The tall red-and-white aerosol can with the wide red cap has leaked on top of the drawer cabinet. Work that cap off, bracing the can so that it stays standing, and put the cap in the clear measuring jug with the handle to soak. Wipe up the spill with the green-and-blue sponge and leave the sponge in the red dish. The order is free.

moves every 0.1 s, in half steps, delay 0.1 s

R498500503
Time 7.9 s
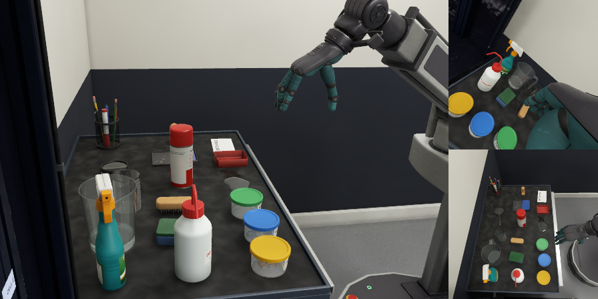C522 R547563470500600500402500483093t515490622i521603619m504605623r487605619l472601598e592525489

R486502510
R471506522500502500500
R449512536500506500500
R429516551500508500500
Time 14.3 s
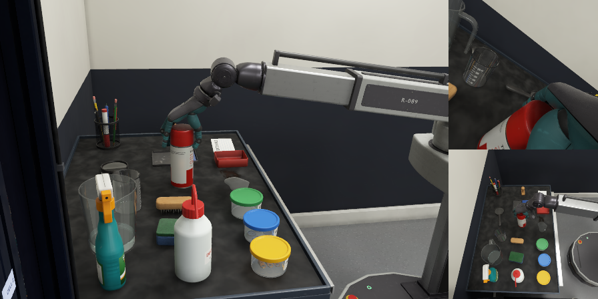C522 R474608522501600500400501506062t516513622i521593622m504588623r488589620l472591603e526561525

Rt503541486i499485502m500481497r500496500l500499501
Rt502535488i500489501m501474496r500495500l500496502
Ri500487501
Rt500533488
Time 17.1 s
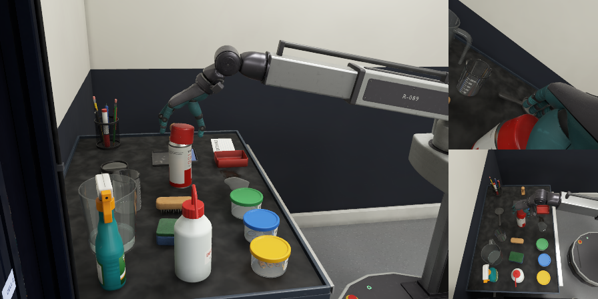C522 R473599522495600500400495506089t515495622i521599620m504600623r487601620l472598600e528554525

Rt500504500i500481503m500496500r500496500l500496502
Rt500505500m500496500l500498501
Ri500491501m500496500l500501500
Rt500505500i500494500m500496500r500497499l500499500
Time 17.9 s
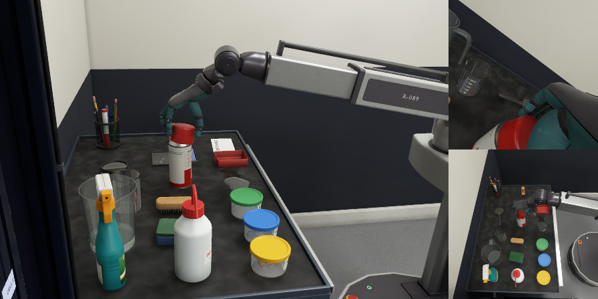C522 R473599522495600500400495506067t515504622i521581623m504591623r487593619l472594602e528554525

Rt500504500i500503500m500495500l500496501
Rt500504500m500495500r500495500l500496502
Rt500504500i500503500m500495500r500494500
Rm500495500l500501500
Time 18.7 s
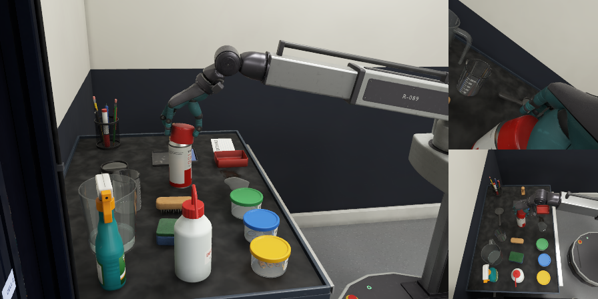C522 R473599522495600500400495506060t516510622i521585623m504584623r487582619l472586605e528554525

Rt500514498i499493500m500496499r500498500
R499498502t499514499i500494500m500493500l500498501
R499484502t499513498m500492499r501497500l500497501
R498466499i500495500m501491499
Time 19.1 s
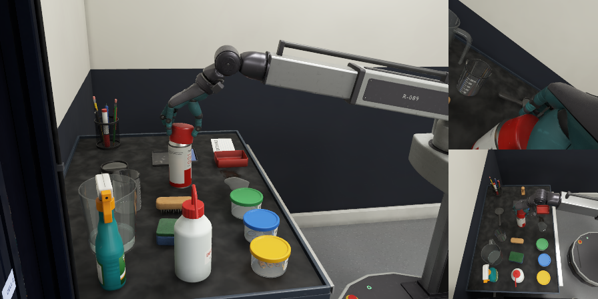C522 R473598522495600500400495506055t516513622i521580623m504585623r487583619l473581606e528553525

R498450499t499513498r501496500
R500440500
R501446503m500491499
R501458503
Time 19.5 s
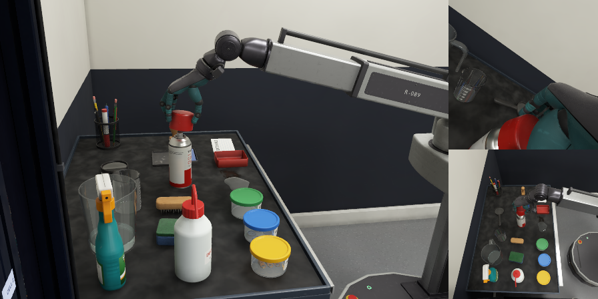C522 R473586522495600500400495506055t516512622i521580623m504585623r488582619l473580607e528543525

R499476502
hold
hold
hold
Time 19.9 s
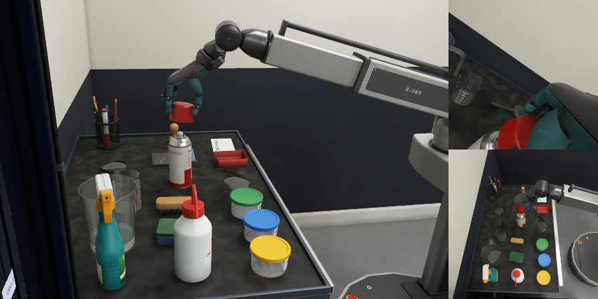C522 R473583522495600500400495506054t516512622i521580623m504584623r488582619l473580607e527540525

hold
R492500480499496504500t498514498
R485500458499494509500
R475502437499492512500
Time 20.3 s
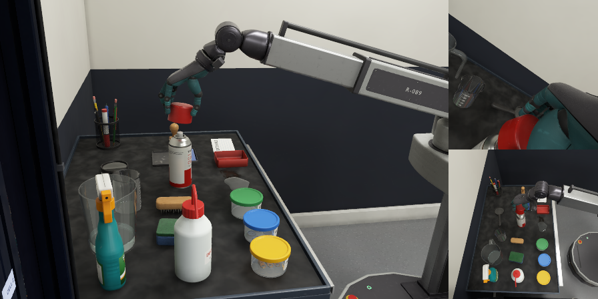C522 R472583517492600500400492503054t516512622i521580623m504584623r488582619l473580607e527541522

R467504420497488515500
R462504409496486517500
R461504404498486518500
R463506405498486518500
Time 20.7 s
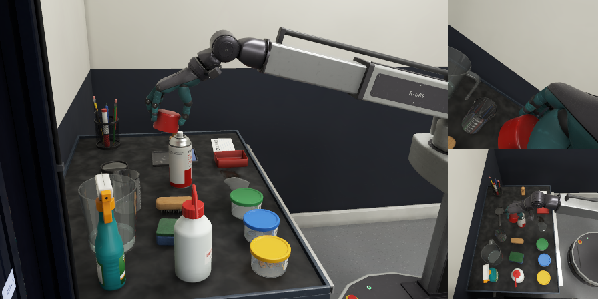C522 R464584499481598497402481494054t516512622i521579623m504584623r488582620l473580607e524545509

R463506405497486519500
R464504403497486519500
R465502404497486519500
R464502406497486519500
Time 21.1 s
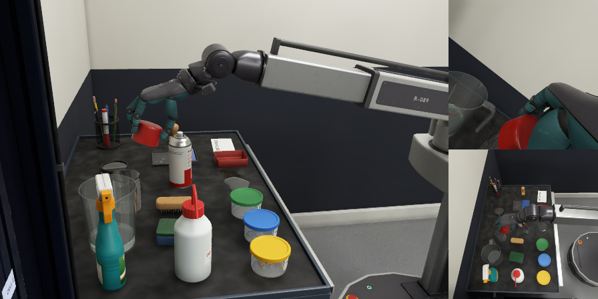C522 R455585478469595494406468485054t516512622i521579623m504584623r488582620l473580607e520550495

R463504408497486519500
R463504412496486517500
R464500421497486515500
R472498438497490512500
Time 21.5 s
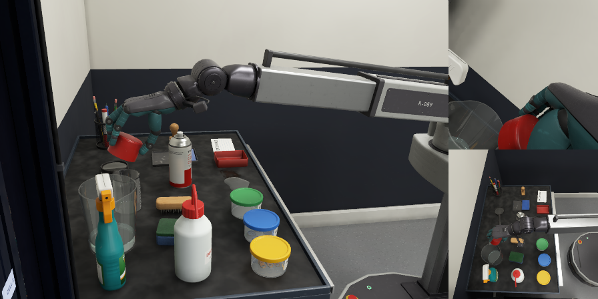C522 R447585459459590488413457476054t516512622i521579623m504584623r488582620l473580607e515555482

R482500459498494511500
R492502480498496506500
hold
R499500502
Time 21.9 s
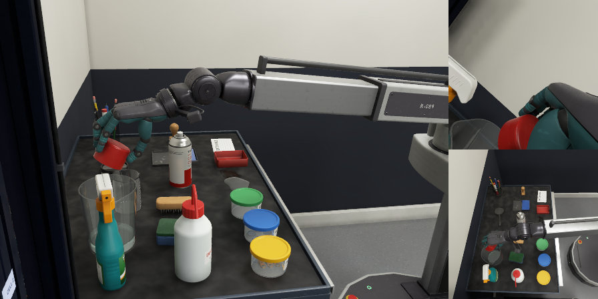C522 R445585453455588486416453474054t516512622i521579623m504584623r488582620l473580607e513557478

Rt497514498m501492499
hold
hold
hold
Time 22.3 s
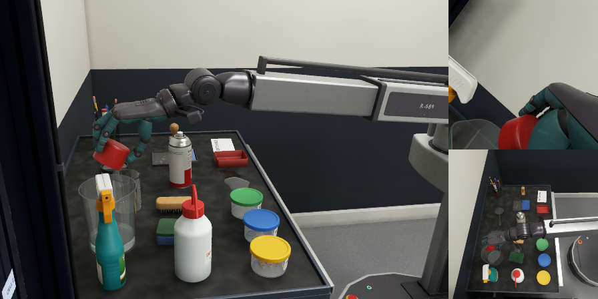C522 R445585453455588486416453474054t515512622i521579623m504584623r488583620l473580607e513557478

R499498504
hold
hold
Rt500514498i500497500
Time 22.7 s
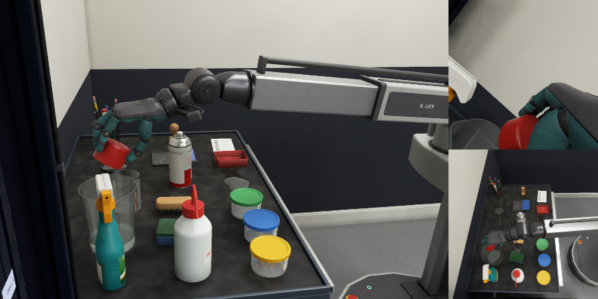C522 R445585453455588486416453474054t515512622i521579623m504584623r488583620l473580607e513557479

hold
R496502492
R492508476
R489518466
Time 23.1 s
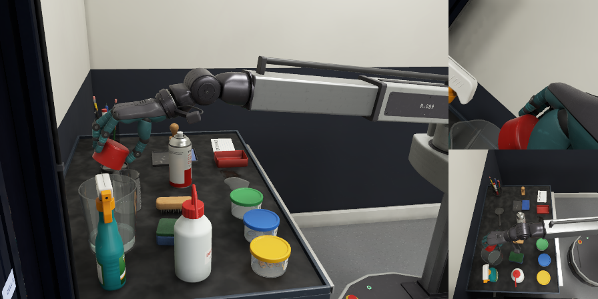C522 R444586451455588486416453474054t515512622i521579623m504584623r488583620l473580607e512557476

R488528468501500498500
R492538480
R496544492499500497500
R498544499501500496500
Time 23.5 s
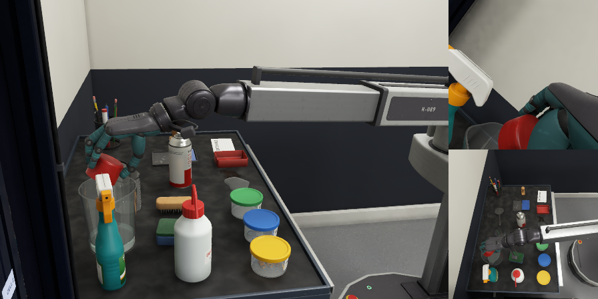C522 R442594446456589487415454474054t515512622i521579623m504584623r488583620l473580607e510564472

R497540501
R500528500
hold
hold
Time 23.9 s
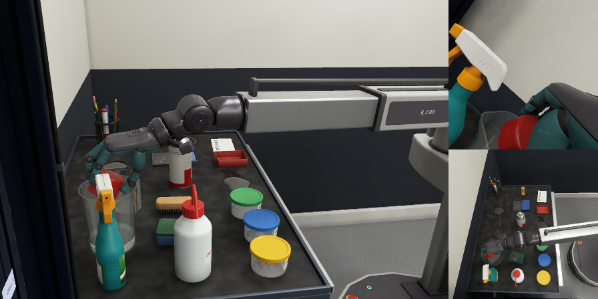C522 R442600445458590487414456474054t515512622i521579623m504584623r488583620l473580607e510568471

R499498502499500497500
hold
R499500502500500500500
Rt500507499i500498500m500496500r500498500
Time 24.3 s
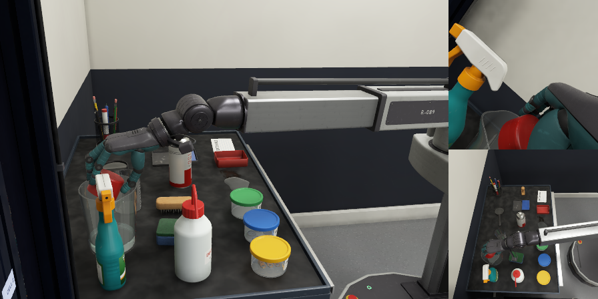C522 R442600445458590487414456474054t515512622i521579623m504584623r488583620l473580607e509568471

Rt501500500i501500500m499500500r500499500
Rt500499500i500501500m500501500r500501500l500501500
hold
Rt499499500i499501500m501501500r500502500l500502500
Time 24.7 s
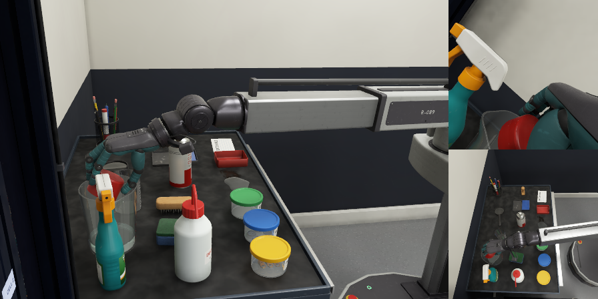C522 R442600445458590487414456474057t516511623i521580623m504586623r487584620l473580607e509568471

Rt499499500i500502500m500501500r500502500l500502500
Rt499495500i500505500m500505500r500505500l500505499
Rt499491499i500510499m500508500r500509500l500510497
Ri500510499m500506500l500511496
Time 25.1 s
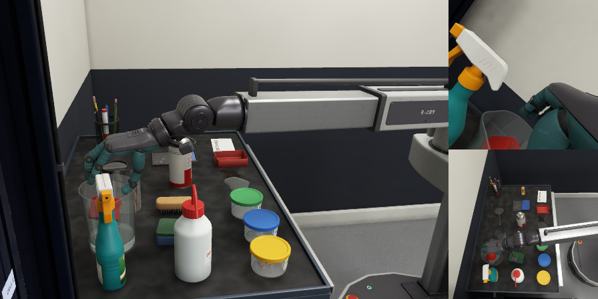C522 R442600445458590487414456474066t515507623i521586623m504590623r487589620l472585605e509568471

Rt500493499
Rt500495500
Rt500496500
hold
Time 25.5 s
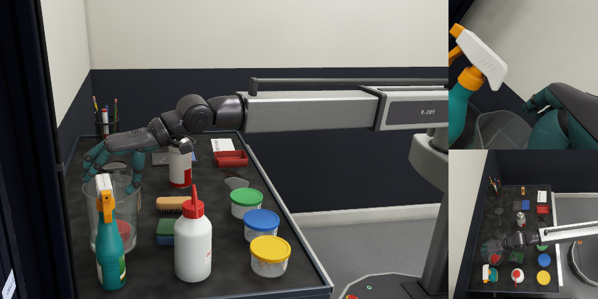C522 R442600445458590487414456474077t515501622i521592622m504593623r487593620l472593603e509568471

hold
R499482502t500499500i500498501m500499500r500499500l500499501
R502462501499500502500t500504500i500497501m500496500r500497500l500497501
R507446500
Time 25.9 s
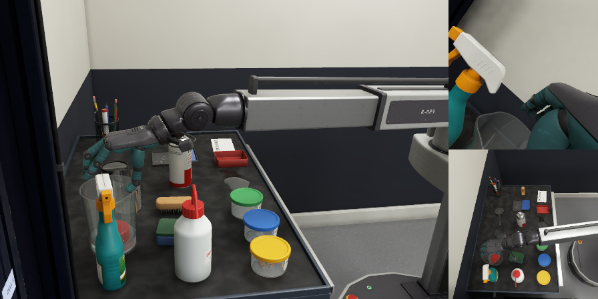C522 R442596445458590487414456474076t515500622i521591622m504592623r487592620l472592603e509565471

R517440504499502497500t500504500
R541454511502508487500t500504500i500497500
R565480517503514478500t501513500i500493501m500497500
R576504520505516475500t500501500i500501500m499500500l500502499
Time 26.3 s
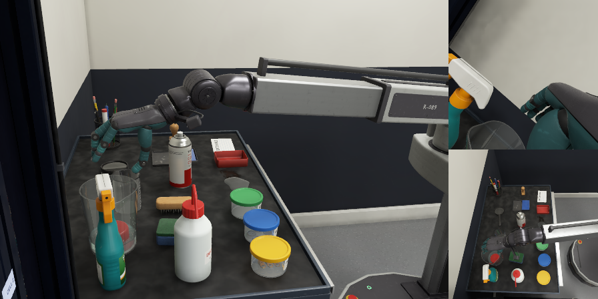C522 R451588447465593490410463478065t515507622i521587623m504589623r487591620l472590604e516554471

R574524523506516470500l500499501
R568546521506516470500m500502500
R561564520506516470500
R557572516506516470500l500501500
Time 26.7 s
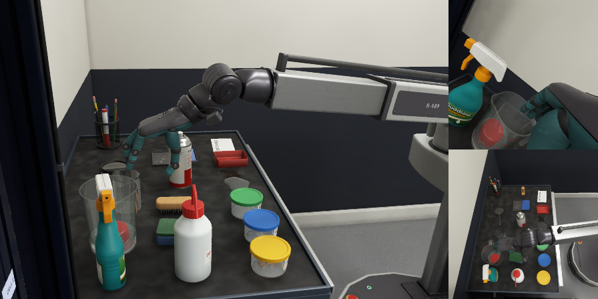C522 R467597451484599496402483488068t515506622i521589623m504590623r487591620l472589604e524555470

R548566515506516473500l500501500
R537552513505512479500
R525536510503508485500
R514518505
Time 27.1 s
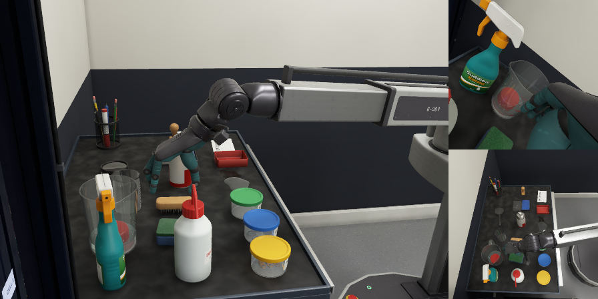C522 R476608454499600500400499497069t515506622i521589623m504590623r487591620l472590604e527561468

hold
R499500502
hold
hold
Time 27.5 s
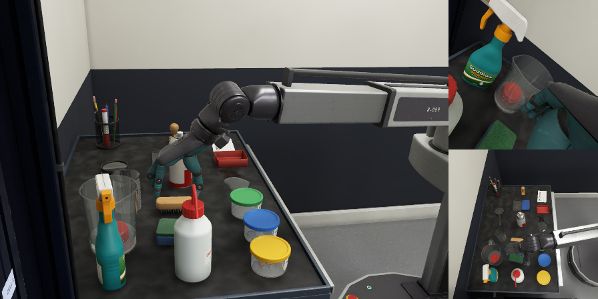C522 R476609454500600500400500497069t515506622i521589623m504590623r487591620l472590604e527561468

R501522503t500498500i500502500m500502500r500501500l500502499
R502546504t500495500i500505499m500505500r500505500l500504498
R502566504498498499500t500491500i500508498m500508500r500508500l500507497
R502572504t500489500i500510498m500510500r500507500l499508496
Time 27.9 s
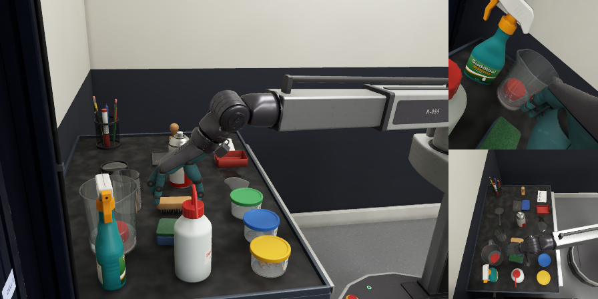C522 R477617454500600500400500497078t515501622i521594622m504594623r487595620l472594602e527568469

R501572503t500489500i500510497m500511500r500508500l499507496
R499566502
R499556502
R499546502r500502500
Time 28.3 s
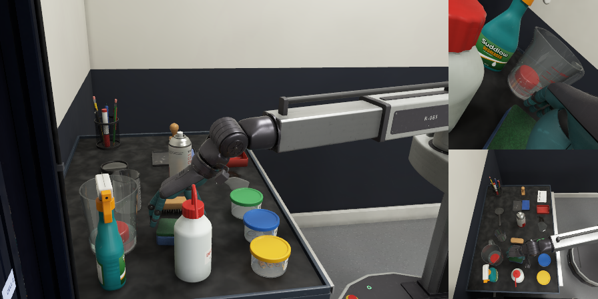C522 R477632454500600499400500496093t515490622i521604619m504605623r487603620l471601598e527581469

R499526502r500503500
hold
hold
hold
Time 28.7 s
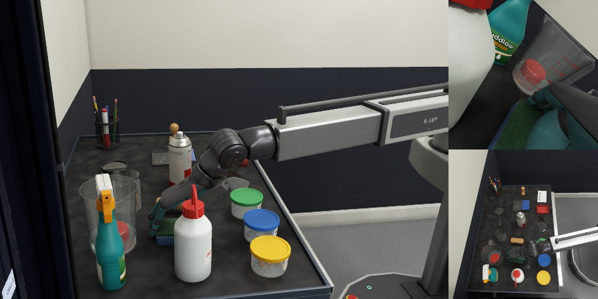C522 R477635454500600499400500497093t515490622i521604619m504605623r487606620l471601598e527584469

Rt502511500i500489503m500492500r499506497l500495503
Rt502512500
Rm500492500l500495503
Rm500494500r500500499l501495502
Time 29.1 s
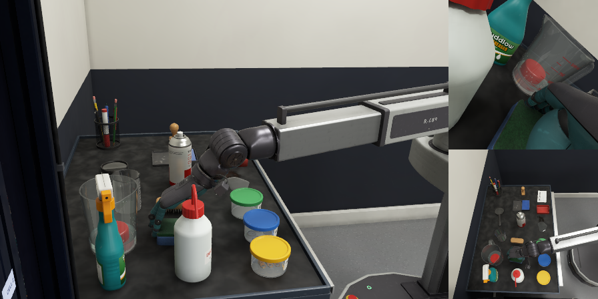C522 R477635454500600499400500497085t516498622i521598621m504598623r486611617l471596601e527584469

Rr500498500l501497501
Rr501497501
Rr501493502l500499501
Rr501493502l501498501
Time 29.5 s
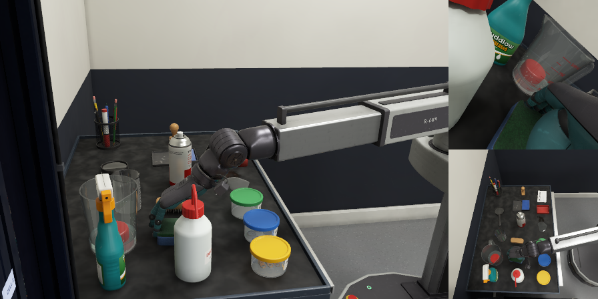C522 R477635454500600499400500497082t517499622i521597621m504596623r487608618l472593602e527584469

Rl500499501
Rr500495501l500501500
Rr500495500
hold
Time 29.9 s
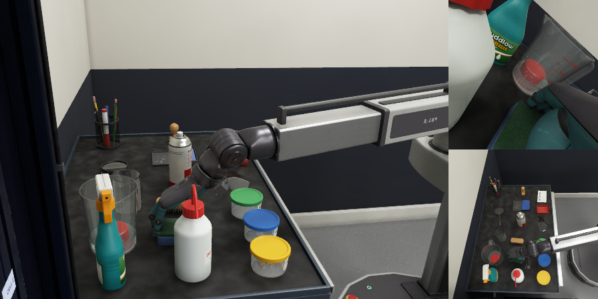C522 R477635454500600499400500497082t517499622i521597621m504596623r487600619l472593603e527584469

R499496502r500495500
R501480503r500496500
R501456503
R501426503
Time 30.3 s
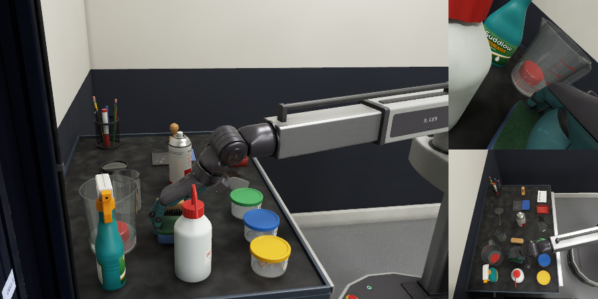C522 R477630454500600499400500497082t517499622i521596621m504595623r487596619l472593603e527580469

R503408507
R518416531500498500500
R534438561500494500500
R546466582500492500500
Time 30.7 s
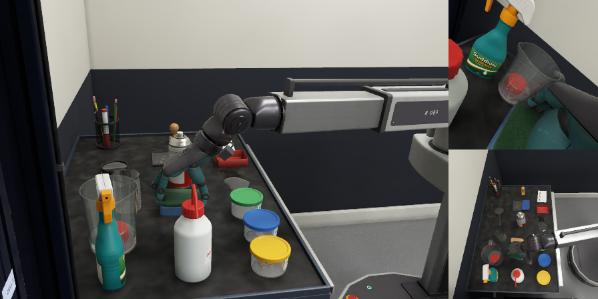C522 R481614460500600500400500495082t517499622i521596621m504595623r487595619l472593603e531565475

R552488591500492500500
R553498593501492498500
R552498595501492498500
R552496595501492498500
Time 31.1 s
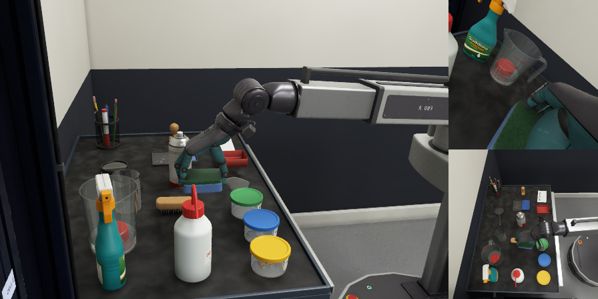C522 R492612480500600500401500488082t517499622i521596621m504595623r487595619l472593603e543564494

R552496595500494500500
R550502594500494500500
R550510594501494498500
R546520589
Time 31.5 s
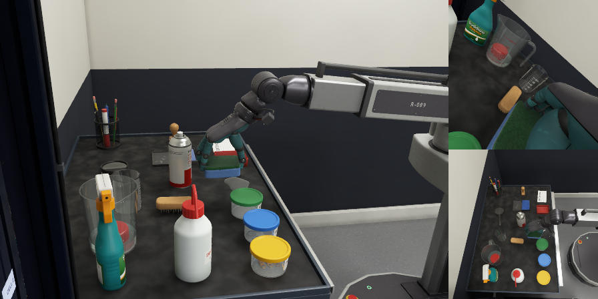C522 R503612500499600500401499484082t517499622i521596621m504595623r487595619l472593603e555565512

R542526581499498497500
R531526564
R520520545
R509512523
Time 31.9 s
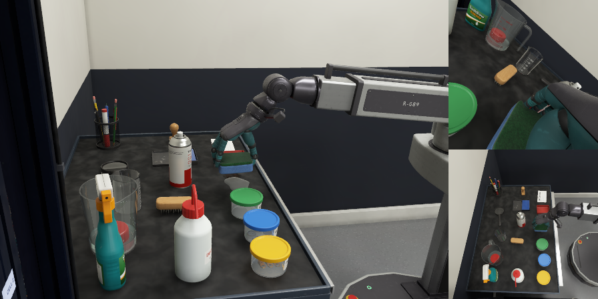C522 R511617514500600499402500483082t517499622i521596621m504595623r487595619l472593603e562569524

R503504507
hold
hold
hold
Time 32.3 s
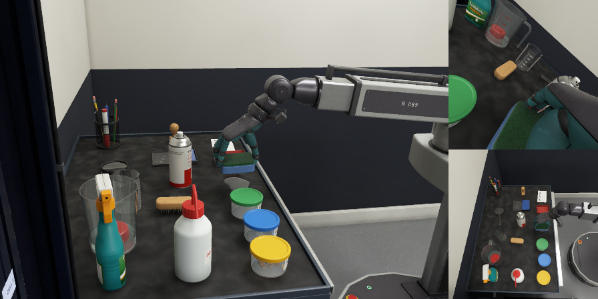C522 R511618515500600499402500483082t517499622i521596621m504595623r487595619l472593603e563569525

hold
hold
R498500499
hold
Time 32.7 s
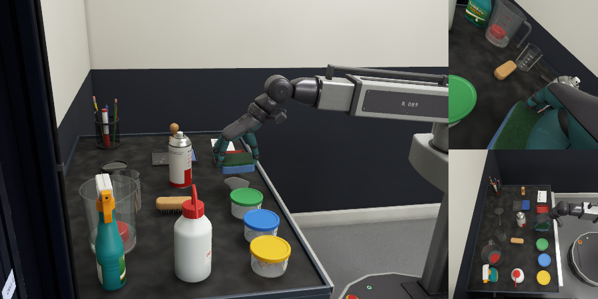C522 R511618514500600499402500483082t517499622i521596621m504595623r487595619l472593603e562569525

hold
hold
R500522500
R500546500
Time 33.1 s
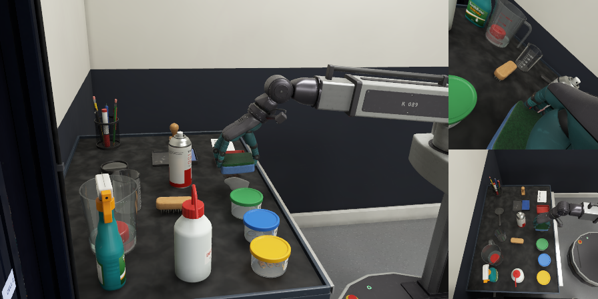C522 R511619514500600500402500483082t517499622i521596621m504595623r487595619l472593603e563571525

R500560500
R498562503
R496554517
R494542534
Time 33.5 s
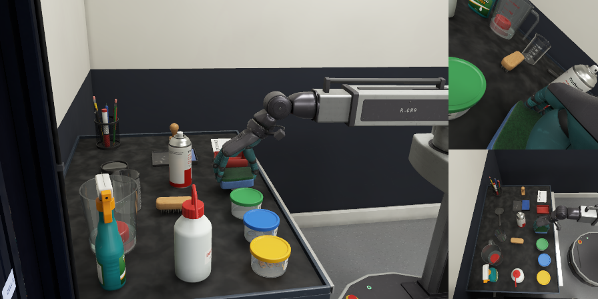C522 R511632515500600500402500483082t517499622i521596621m504595623r487595619l472593603e562581526

R491522549
R489508560
R488502564
R493502560
